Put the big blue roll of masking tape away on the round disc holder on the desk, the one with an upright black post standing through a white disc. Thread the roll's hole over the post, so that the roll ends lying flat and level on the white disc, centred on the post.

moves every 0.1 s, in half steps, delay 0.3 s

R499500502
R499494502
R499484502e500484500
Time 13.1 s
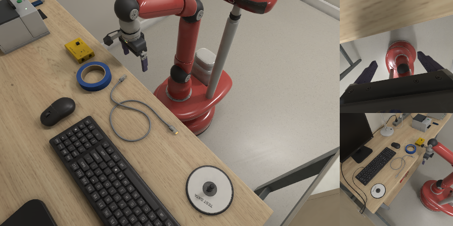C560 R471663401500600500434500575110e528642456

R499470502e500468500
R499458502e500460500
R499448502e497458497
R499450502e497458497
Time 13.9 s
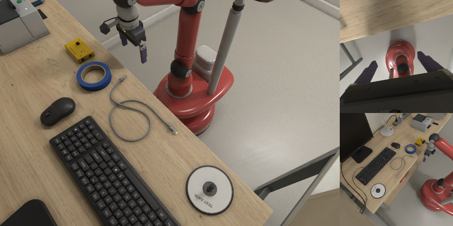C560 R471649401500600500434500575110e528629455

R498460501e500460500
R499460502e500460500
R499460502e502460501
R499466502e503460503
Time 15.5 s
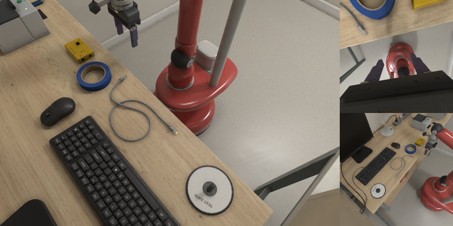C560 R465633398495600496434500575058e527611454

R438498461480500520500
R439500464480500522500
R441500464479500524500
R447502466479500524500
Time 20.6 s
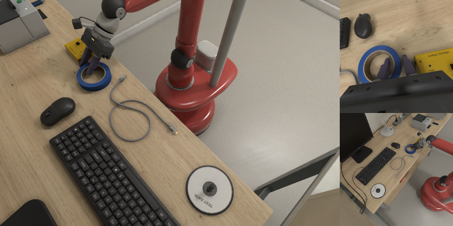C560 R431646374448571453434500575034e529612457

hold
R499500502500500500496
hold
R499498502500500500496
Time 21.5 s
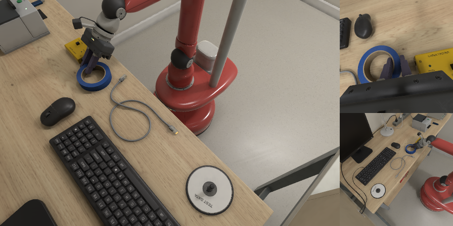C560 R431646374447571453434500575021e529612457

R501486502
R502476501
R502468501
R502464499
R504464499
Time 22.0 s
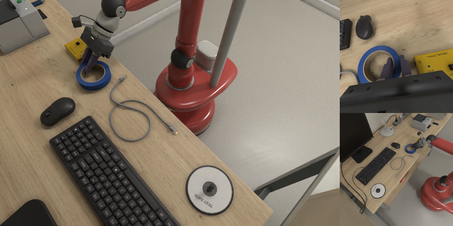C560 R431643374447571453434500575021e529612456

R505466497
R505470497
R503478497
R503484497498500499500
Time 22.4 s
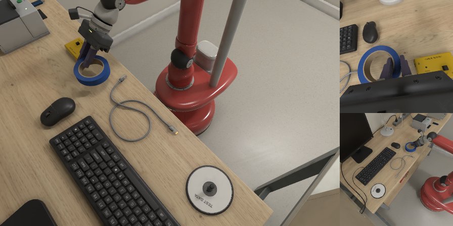C560 R432635373447571453434500575021e528611456

hold
R501496502
hold
hold
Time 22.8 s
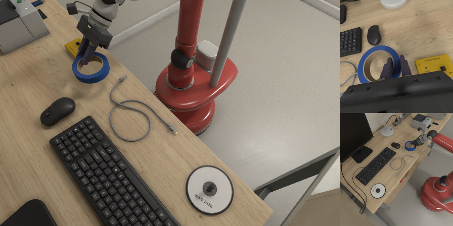C560 R433632372447571453434500575021e528611455

R502498499
R505498495500498500500
R511498488
R517496484500496500500
R522496479500494500500
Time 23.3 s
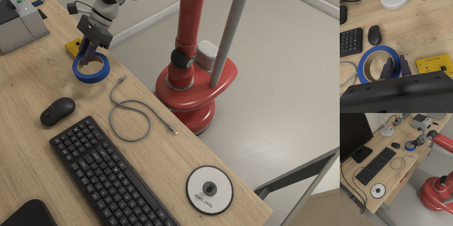C560 R433632372448571453433500575021e528611455

R525496474498494499500
R531496467498494499500
R537498462500494500500
R542496457500492500500
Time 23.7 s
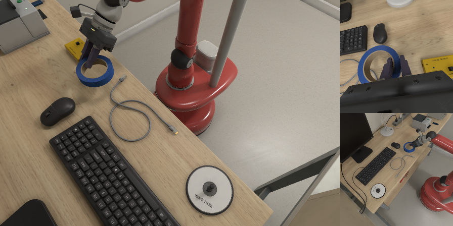C560 R438632366449571451431500572021e528611455

R545496454498490499500
R548496451498490499500
R551496447500490500500
R552496443500490500500
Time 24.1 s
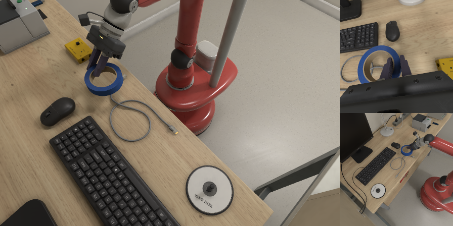C560 R447631357452571448427500568021e527611453

R554498442500488500500
R557498440500488500500
R559498439498488499500
R562498438498488499500
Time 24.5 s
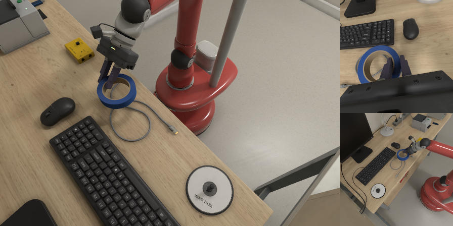C560 R458631344456571445421500562021e526611450

R562498436498486499500
R562498436500486500500
R562496436500488500500
R562496436498488499500
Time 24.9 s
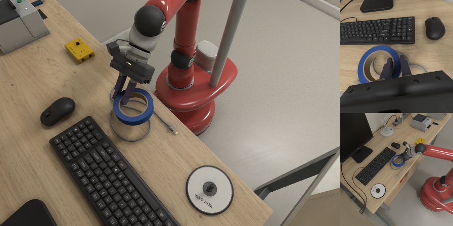C560 R472631329462571441416500554021e522611444

R560498435498488499500
R560498437498486499500
R558498437498486499500
R557498440500488500500
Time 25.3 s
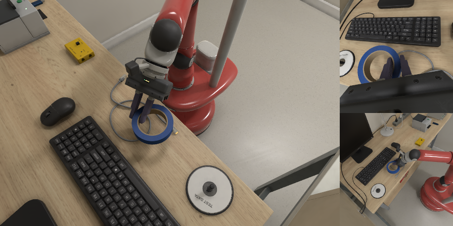C560 R485631314467571438411500546021e518612434

R556500442500490500500
R554500444498490499500
R553500448498488499500
R550498451498490499500
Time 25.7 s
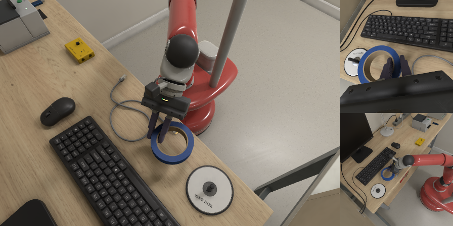C560 R498631300473571435407500538021e515615422

R545498454498492499500
R540500457500492500500
R537500460500492500500
R534500465498492499500
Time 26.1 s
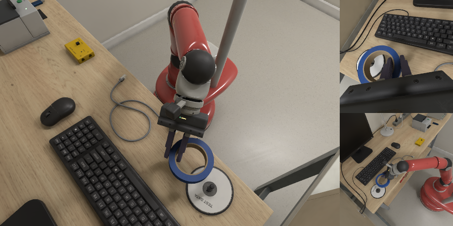C560 R509632288478571433405500531021e515619410

R530500471498494499500
R523500477498494499500
R519500482
R513496489500498500500
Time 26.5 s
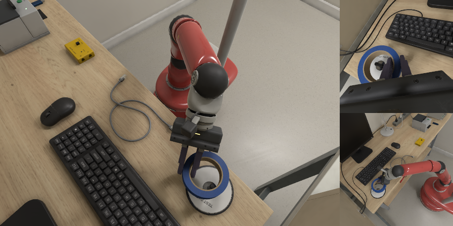C560 R516632280482571432403500526021e517624400

R510496494500498500500
R502498499
hold
hold
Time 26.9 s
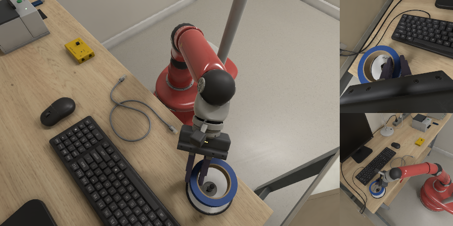C560 R520633276484571432403500523021e518627396

hold
hold
hold
R501496504
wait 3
R499500502
R500502500
R500506500
R501508502
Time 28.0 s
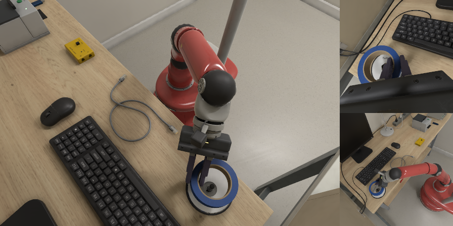C560 R520632276484571431403500523021e518627396

R501508502
R501508502
R499510502
R499508502
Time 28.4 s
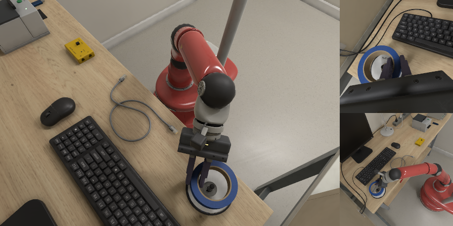C560 R520634276484571431403500523021e518627396

R499508502
R502510501
R502508501
R501508502
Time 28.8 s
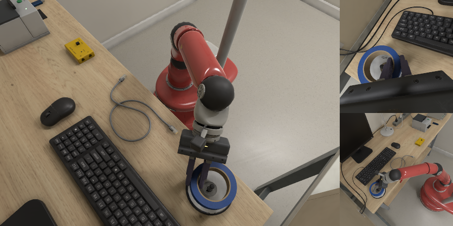C560 R520637275484571431403500523021e517626397

R499508504
R499508502
R501508502
R501510504
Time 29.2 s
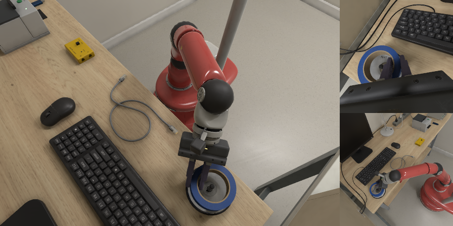C560 R520639275484571431403500523021e517626398

R501508504
R501506502
R499504502
R499502502
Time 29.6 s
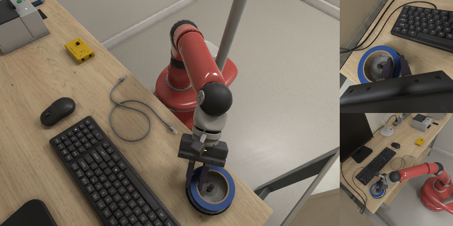C560 R520642275484571431403500523021e517625399

hold
hold
hold
hold
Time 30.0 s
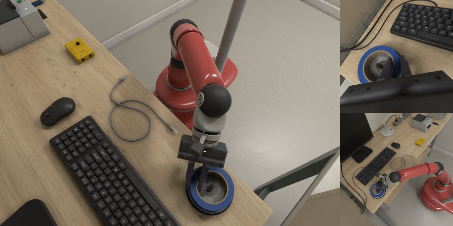C560 R520643275484571431403500523021e517625399

R499500504
R499502504
R499502502
hold
R499500504
R501500504
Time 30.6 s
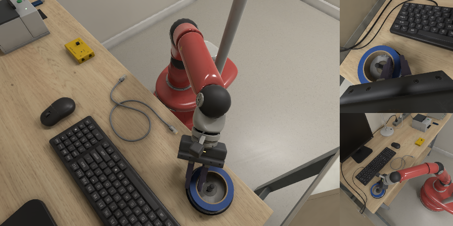C560 R520644275484571431403500523021e517625400

hold
R499500502
hold
R499500504
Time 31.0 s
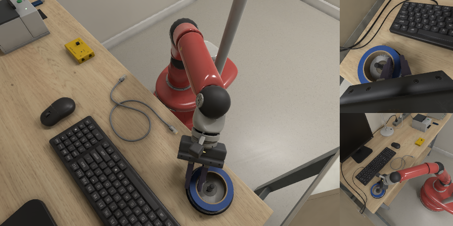C560 R520645275484571431403500523021e517625400

hold
R499498502
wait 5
R501498502500500500515
R501498502500500500514
hold
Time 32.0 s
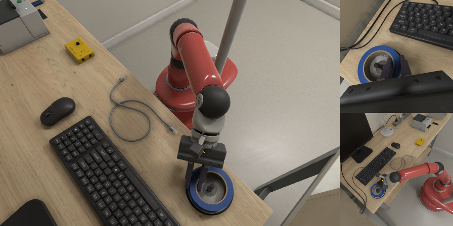C560 R520645275484571431403500523021e517625400

hold
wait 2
R499492504
R499488504
R501480504
